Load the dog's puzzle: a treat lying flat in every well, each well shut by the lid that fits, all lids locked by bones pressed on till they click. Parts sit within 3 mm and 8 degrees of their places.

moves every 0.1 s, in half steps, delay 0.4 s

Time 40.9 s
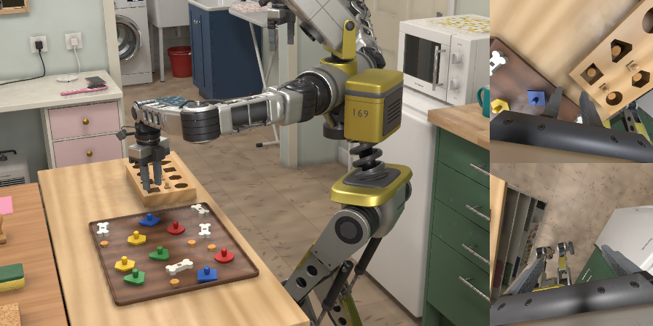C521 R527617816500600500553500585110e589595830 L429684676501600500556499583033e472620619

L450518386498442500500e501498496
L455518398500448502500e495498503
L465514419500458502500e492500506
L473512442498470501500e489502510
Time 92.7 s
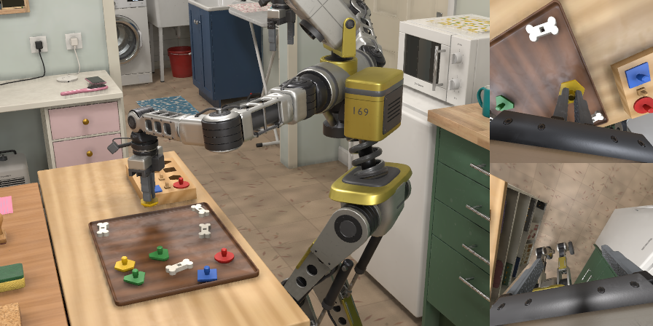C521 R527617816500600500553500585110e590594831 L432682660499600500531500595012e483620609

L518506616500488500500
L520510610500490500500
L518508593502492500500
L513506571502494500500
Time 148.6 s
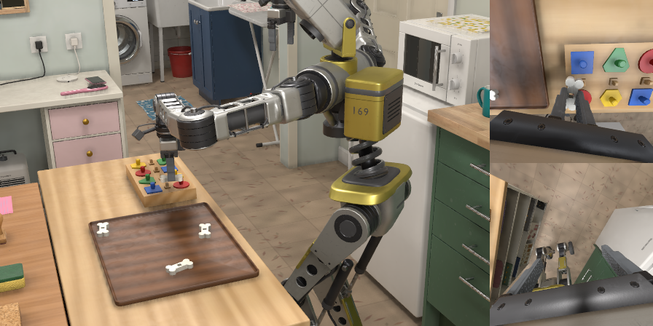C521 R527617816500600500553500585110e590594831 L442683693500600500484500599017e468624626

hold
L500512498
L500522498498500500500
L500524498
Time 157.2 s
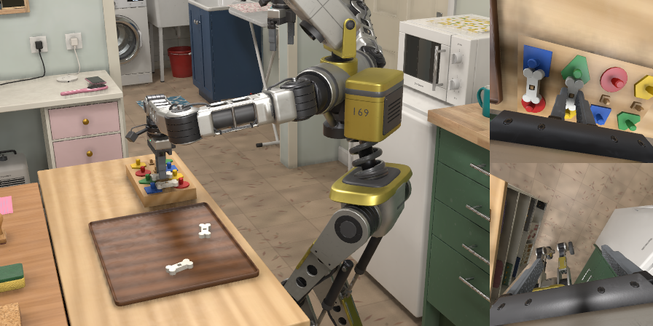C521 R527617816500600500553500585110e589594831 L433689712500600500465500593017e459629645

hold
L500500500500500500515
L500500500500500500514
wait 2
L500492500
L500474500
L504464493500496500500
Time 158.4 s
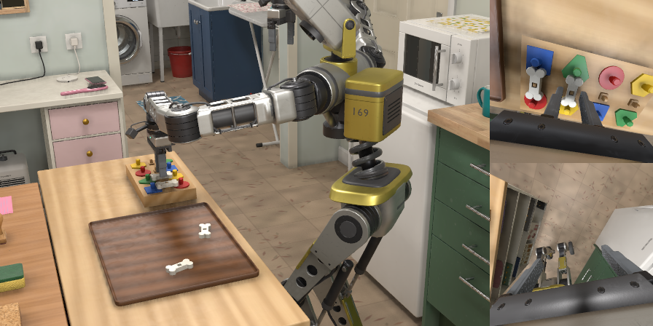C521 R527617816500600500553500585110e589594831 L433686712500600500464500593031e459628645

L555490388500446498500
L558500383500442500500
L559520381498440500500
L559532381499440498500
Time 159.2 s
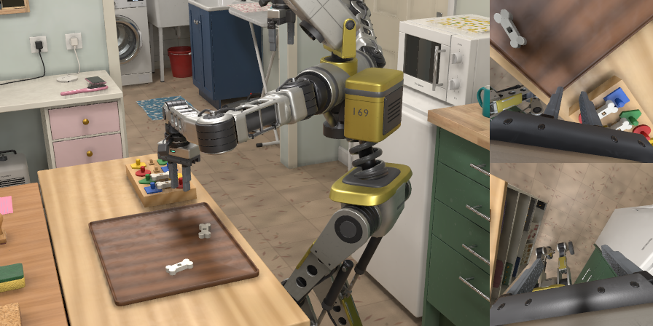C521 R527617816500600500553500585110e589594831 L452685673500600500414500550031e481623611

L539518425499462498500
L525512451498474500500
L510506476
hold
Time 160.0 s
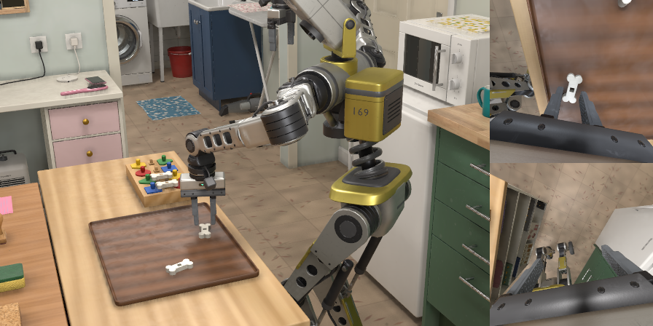C521 R527617816500600500553500585110e590594831 L469693639500600500400500495031e518612593

L498530501
L500526502
L500516500
hold
L500502500
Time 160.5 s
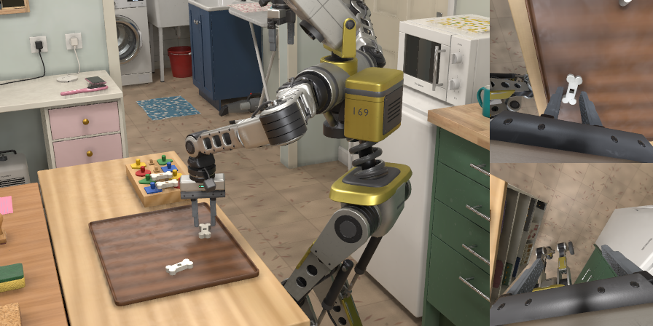C521 R527617816500600500553500585110e590594831 L469695639500600500400500495031e517612593

hold
hold
L500500500500502500469
hold
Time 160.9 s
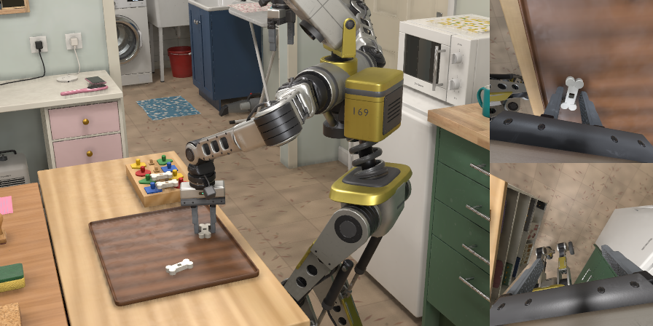C521 R527617816500600500553500585110e590594831 L469699639500600500400500495031e515612594

hold
hold
L500488500
L500464500
L496450509500502500500e518504494
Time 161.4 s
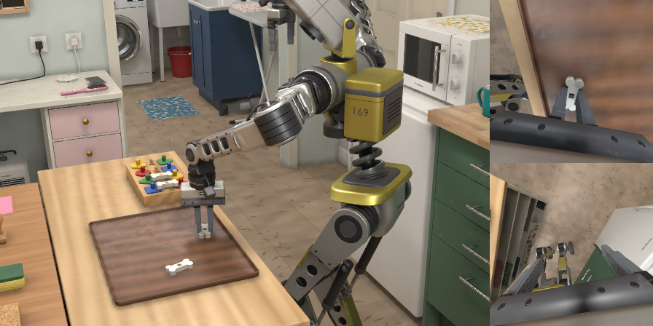C521 R527617816500600500553500585110e590594831 L469699639500600500400500496017e515612594

L486464530500512500500
L473482557500522500500
L459486582500534500500
L449482603500542500500
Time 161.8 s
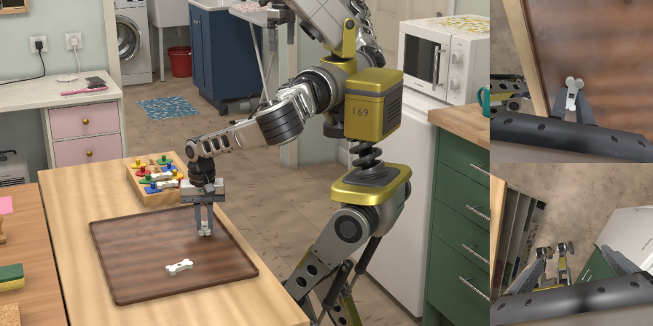C521 R527617816500600500553500585110e590594831 L469695639500600500400500496017e517612594

L447478614500546500500
L445474620500548500500
L442466624502550500500
L442468624502550500500
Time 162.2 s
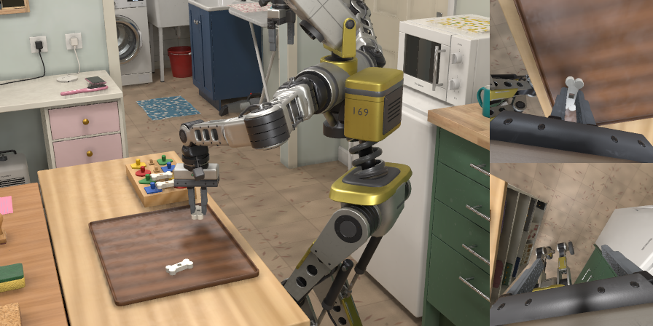C521 R527617816500600500553500585110e590594831 L465690648500600500400500508017e506615596

L443484622502550500500
L443500622500550500500e420512612
L443506622500550502500
L443506620501548502500
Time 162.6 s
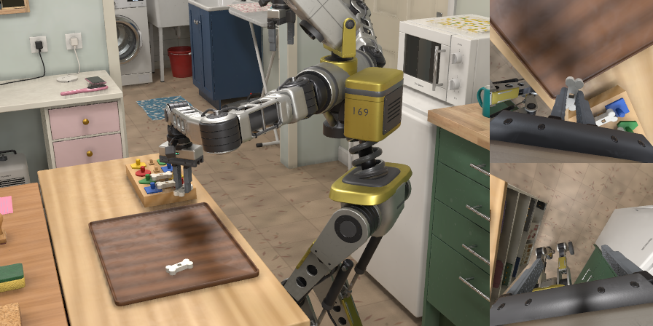C521 R527617816500600500553500585110e590594831 L453684673500600499409500542017e480622611

L447510614501546502500
L452510599501542502500
L462508577501532502500
L473506551501522502500
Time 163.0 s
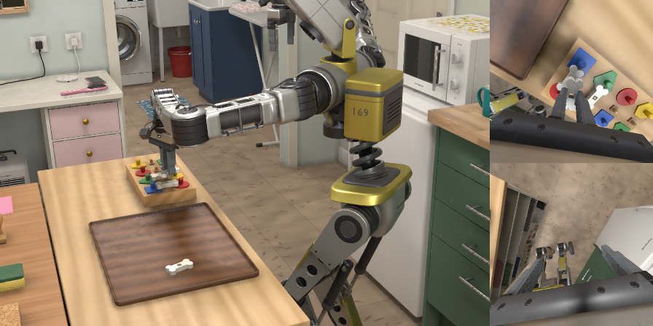C521 R527617816500600500553500585110e590594831 L439682703501600499435501576017e462626636

L486504523
hold
hold
hold
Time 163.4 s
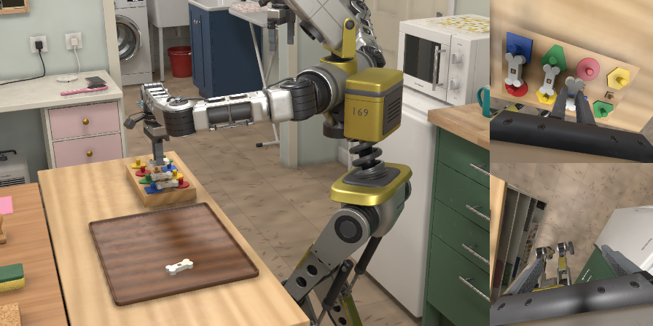C521 R527617816500600500553500585110e590594831 L429683725501600500461500592017e456627658

hold
L500510498
L499520498
L498524500
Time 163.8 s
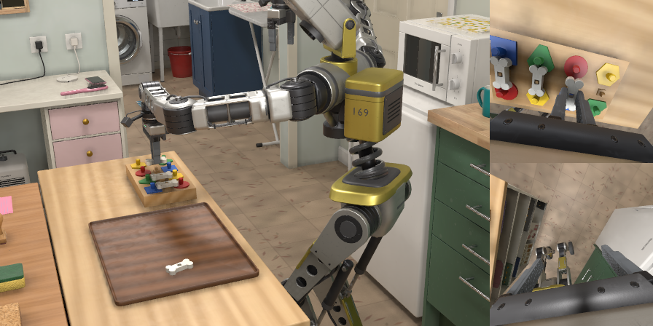C521 R527617816500600500553500585110e590594831 L427684728500600500465500594017e456628662

L500520500
L502518500
L500514500
L500508500
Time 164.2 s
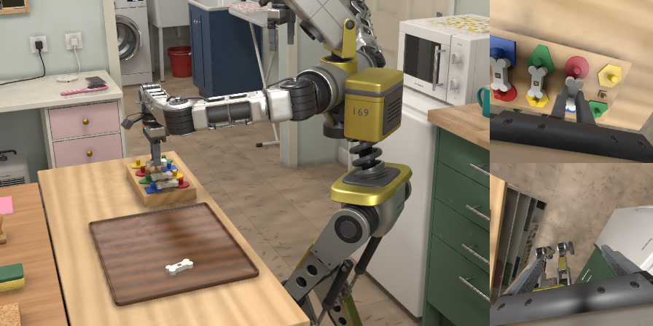C521 R527617816500600500553500585110e590594831 L427686728500600500465500594017e456628662

hold
L502506500500500498500
hold
hold
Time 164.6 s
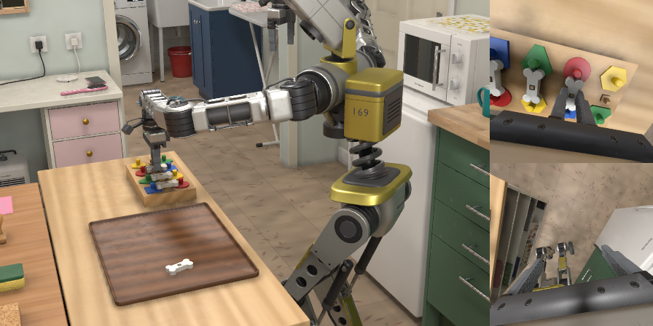C521 R527617816500600500553500585110e590594831 L427689728499600500465500594017e456630662

L500500500500500500500
hold
hold
hold
L500500500500500500514
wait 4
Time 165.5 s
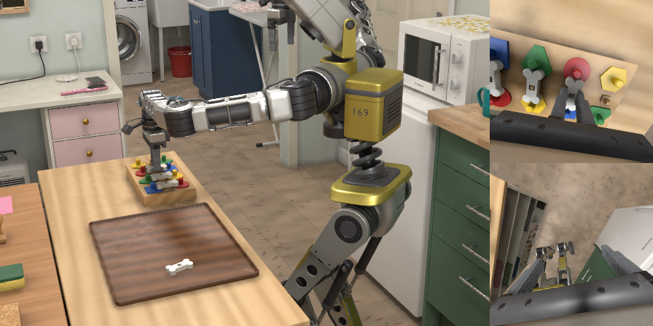C521 R527617816500600500553500585110e590594831 L427689728500600500465500594017e456630662

L500484500
L500464498
L505466481
L511486455500498498500
L517496426500494498500
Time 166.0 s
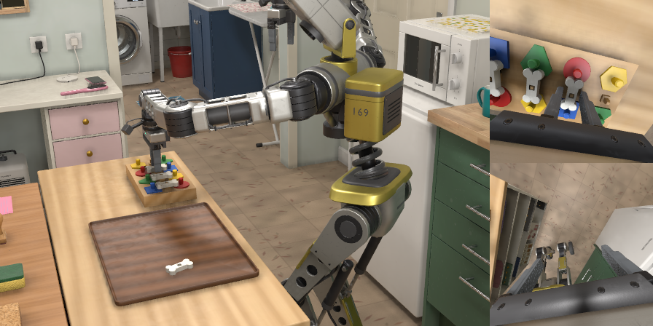C521 R527617816500600500553500585110e590594831 L427689728500600500465500594031e456630662

L522498403500494500500
L527496385500494500500
L527494377500492498500
L528494373499490498500
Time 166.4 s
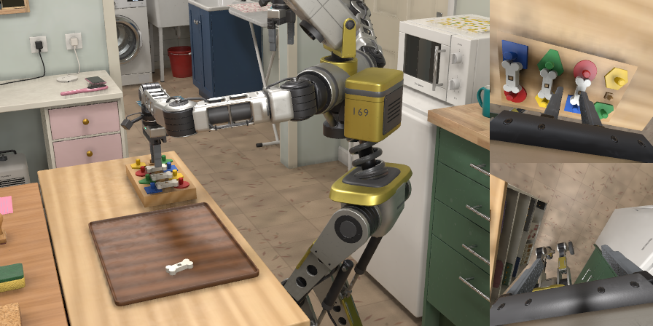C521 R527617816500600500553500585110e590594831 L428684723500600500465500593031e456628657

L530496373498492500500
L528506373498492500500
L528518371500492498500
L528520371500492498500
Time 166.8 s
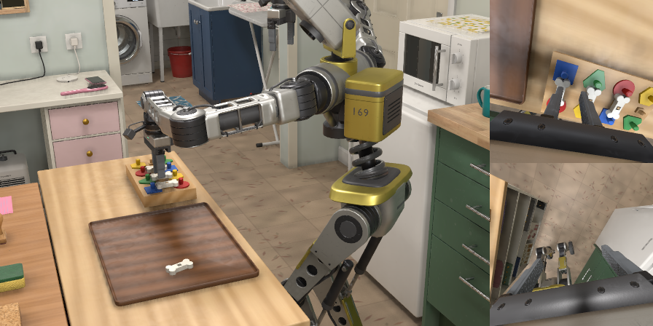C521 R527617816500600500553500585110e590594831 L434683696500600501459499591031e463626633

L528512373500492500500
L529508375498492500500
L530510373498492500500e593476451
L528512373500492500500e592478461
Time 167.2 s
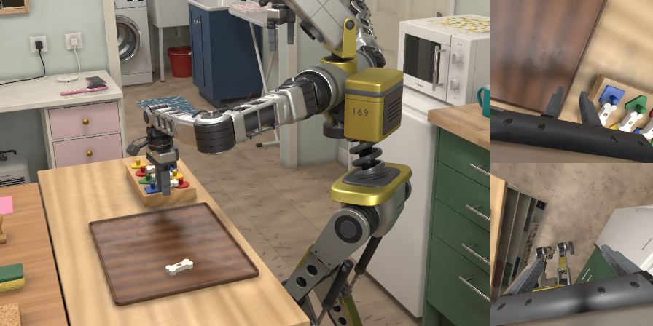C521 R527617816500600500553500585110e590594831 L440685668500600501453500588031e480623612

L528514373500492500500e581480473
L528514373498492500500e575482480
L528514373500492500500
L527514377500492500500
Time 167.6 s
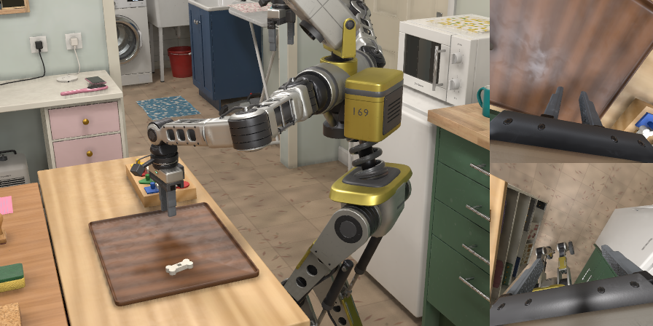C521 R527617816500600500553500585110e590594831 L446687644500600500448500586031e500617598

L524514387498492500500
L521512408498494500500
L517510432500496500500e523504498
L508506461
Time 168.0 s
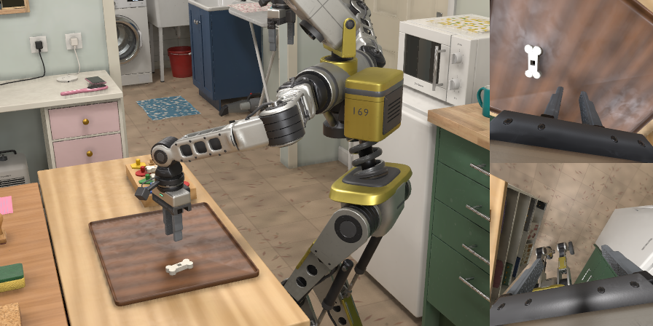C521 R527617816500600500553500585110e590594831 L453690612500600501443500582031e517613593

L503502486
hold
L500500500
hold
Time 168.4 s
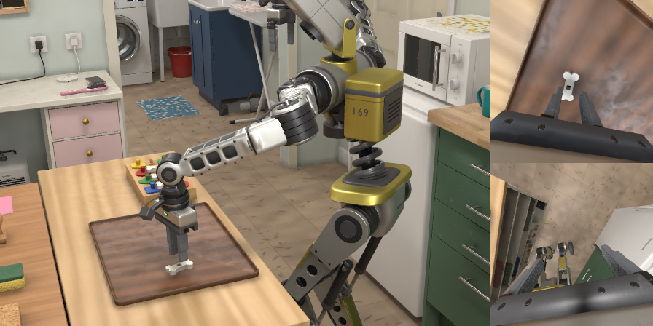C521 R527617816500600500553500585110e590594831 L457693594500600500439500580031e524612593

L500512500500498500500
L500528502
L500530502
L500522500
L500512500
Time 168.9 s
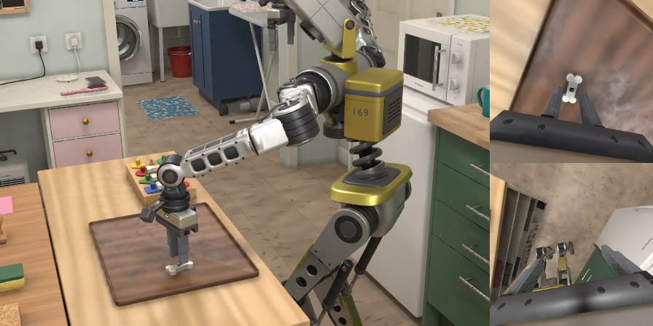C521 R527617816500600500553500585110e590594831 L457693594500600500439500580031e525612593

hold
hold
L500500500498500500469
hold
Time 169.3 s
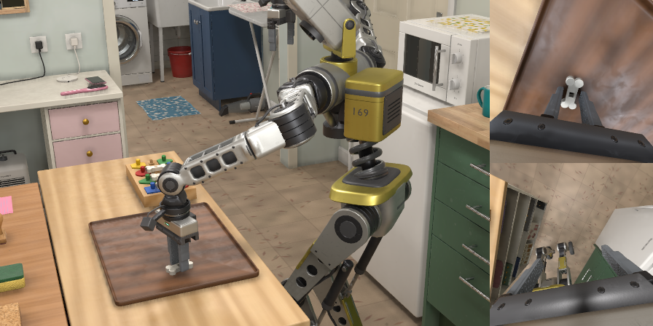C521 R527617816500600500553500585110e589594831 L457698594500600500439500579031e523613593

L500500500500500500500
hold
L500498500
L500476500
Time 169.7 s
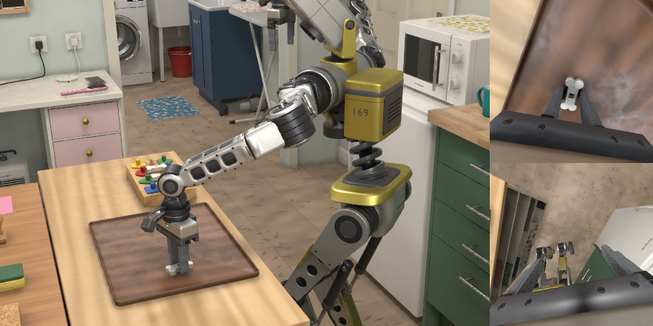C521 R527617816500600500553500585110e589594831 L457699594500600500439500579020e522613593

L500452502
L497456520
L491478545500502500500e494502500
L481490576500504500500e479508501
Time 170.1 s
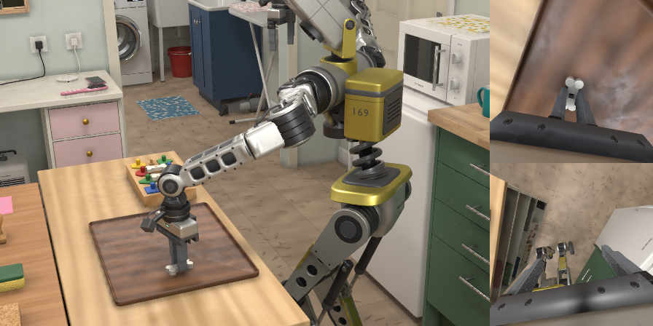C521 R527617816500600500553500585110e590594831 L457699594500600500439500579017e522613593

L473490598500506500500e460508504
L471488616500508498500e447506507
L471488625500508498500e435516511
L470488629502508500500
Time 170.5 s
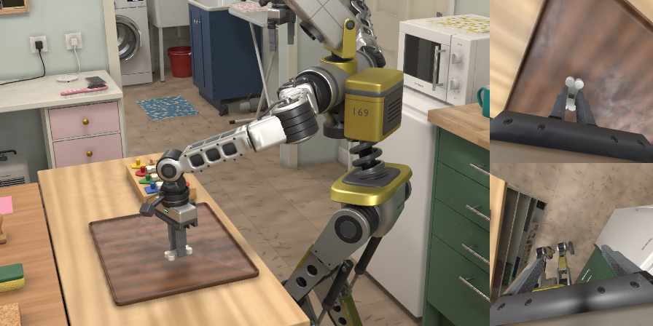C521 R527617816500600500553500585110e590594831 L456691598500600500439500579017e524611593

L468488628502508500500
L470490629500506500500
L467492630500506500500
L467492630500508500500
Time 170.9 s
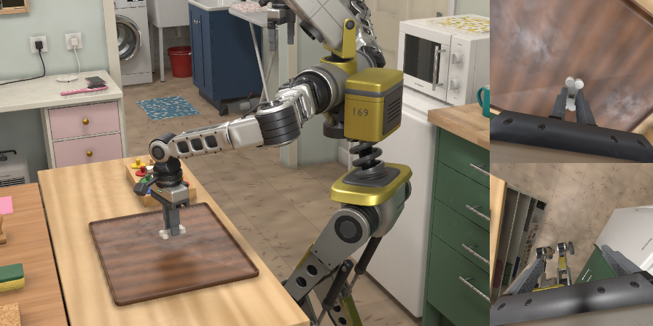C521 R527617816500600500553500585110e590594831 L451689619501600499443501582017e513614594

L468490628500508500500
L470482629502508500500
L470476629502508500500
L468482628500508502500
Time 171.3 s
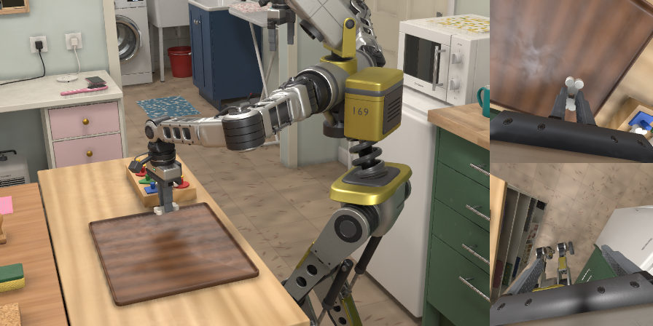C521 R527617816500600500553500585110e590594831 L443686651500600499448501585017e494618601

L468498628500508502500
L470504629502508500500e440512609
L470504629502506500500e448504617
L467506630502506500500
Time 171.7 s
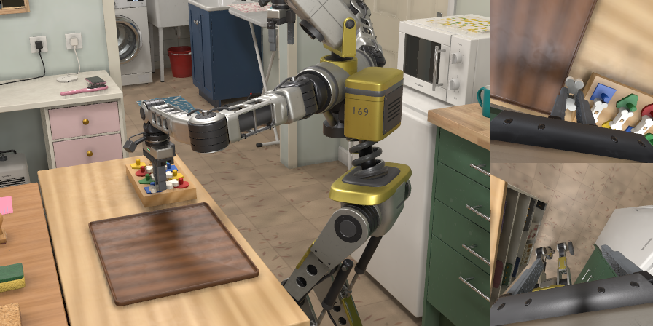C521 R527617816500600500553500585110e590594831 L436682679501600500453501588017e474624618

L468508628500508502500
L471508623500508502500
L471508614501508502500
L474506595
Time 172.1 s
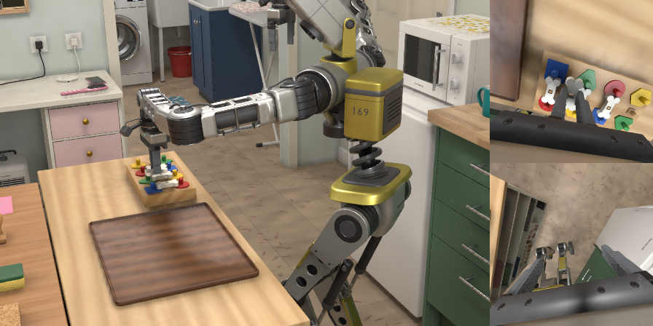C521 R527617816500600500553500585110e590594831 L430682707501600500458501591017e460627642

L481504569502504500500
L488502538
hold
L498500500
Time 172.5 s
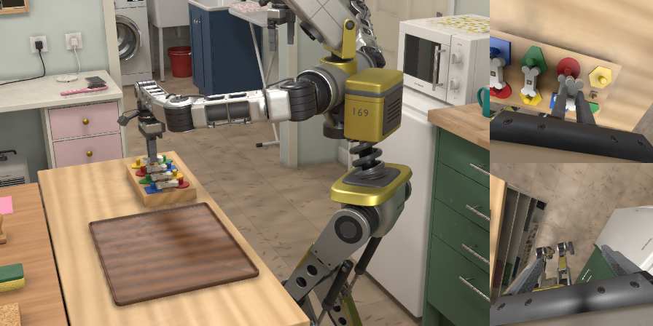C521 R527617816500600500553500585110e589594831 L423684734501600499463501593017e456628670

hold
hold
L500508498
L500518498500502502500
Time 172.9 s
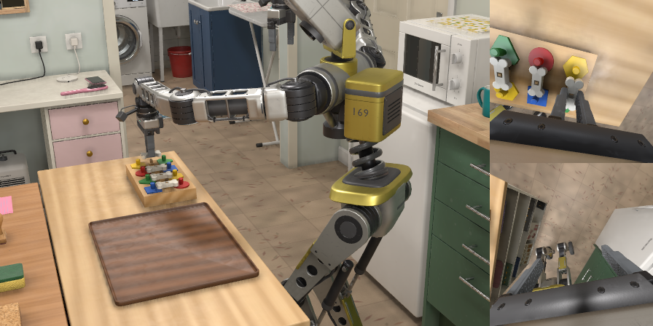C521 R527617816500600500553500585110e589594831 L421684744501600500465501594017e458628682

L500522500
L500520500500500500500
L500516500
L500514500
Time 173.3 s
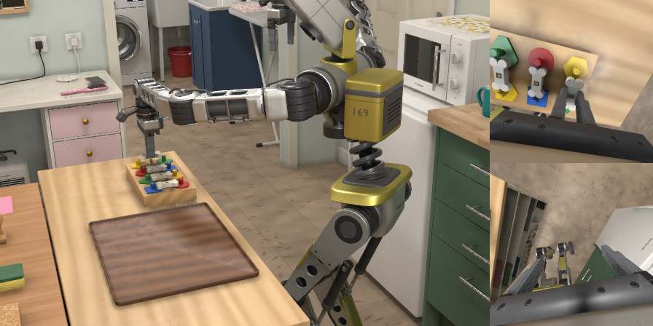C521 R527617816500600500553500585110e589594831 L421685744500600500465500594017e457628682

L500510500
hold
hold
L500500500
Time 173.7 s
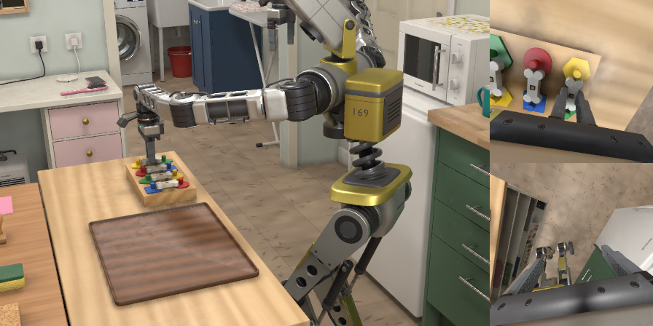C521 R527617816500600500553500585110e589594831 L421689744500600500465500594017e458630682

hold
hold
hold
L500500500500500500514
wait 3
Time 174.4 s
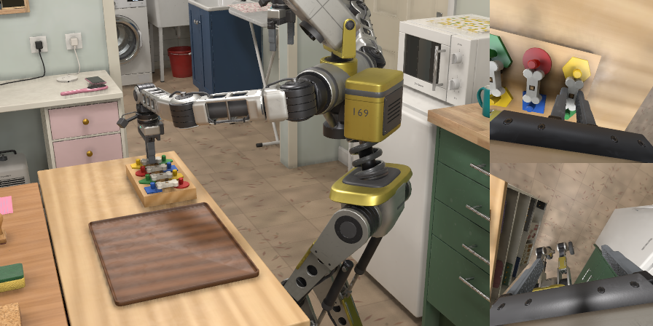C521 R527617816500600500553500585110e589594831 L421689744500600500465500594017e458630682

L500496500
L500476500
L503452497
L517434488
L534430478
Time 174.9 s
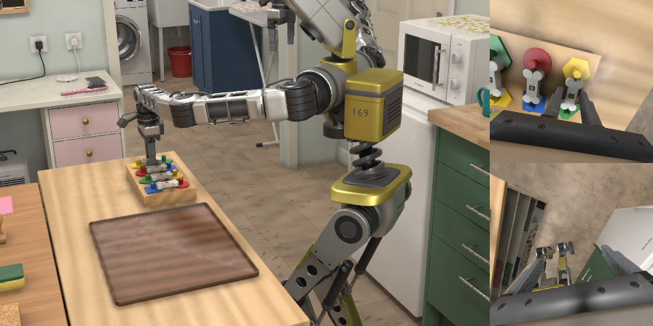C521 R527617816500600500553500585110e589594831 L421689744500600500465500594031e458630682

L545436468
L550450463
L548466465
L538478472
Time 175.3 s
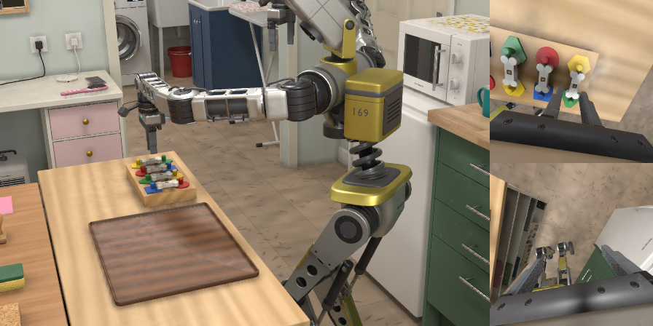C521 R527617816500600500553500585110e589594831 L422680743500600500465500594031e457626679

L520490486
L507498496
hold
hold
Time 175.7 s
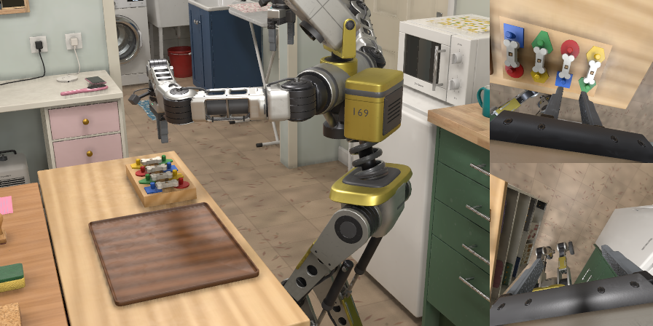C521 R527617816500600500553500585110e589594831 L434669735499600500465500594031e456622667

hold
hold
hold
hold
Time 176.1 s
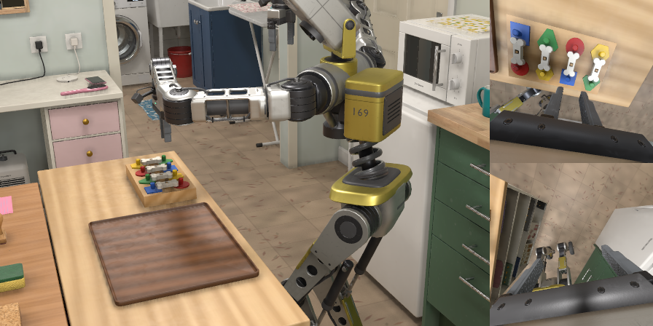C521 R527617816500600500553500585110e589594831 L435668734500600500465500594031e456622665

hold
hold
hold
hold
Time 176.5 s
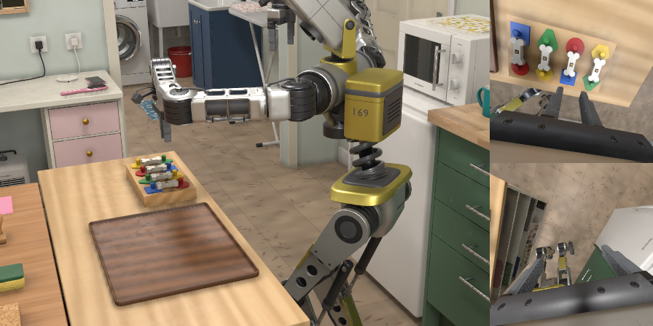C521 R527617816500600500553500585110e589594831 L435668734500600500465500594031e456622665

hold
hold
hold
hold
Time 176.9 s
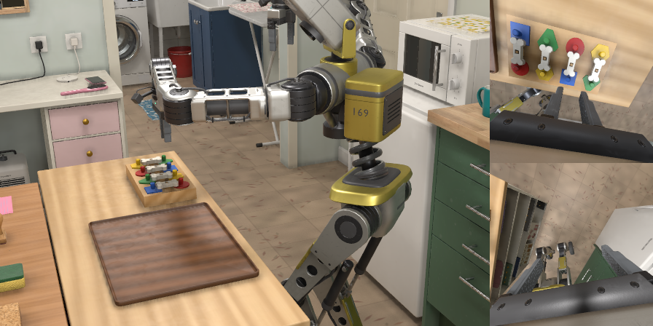C521 R527617816500600500553500585110e589594831 L435668734500600500465500594031e456622665

done
